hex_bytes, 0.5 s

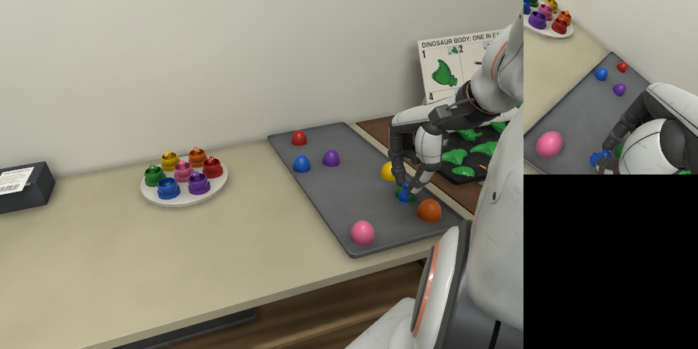R 261 388 545, 1 100 0, -35 0 94, 1, tips 21 50 177, 23 82 179, 9 62 95, -14 58 85, -31 57 77. Base. Camera 521, -3 55 84, 100 6 0

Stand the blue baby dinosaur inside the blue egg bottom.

B7AAB674B7FE80E821FFF800800800800800800800800800800800800800800800800800800
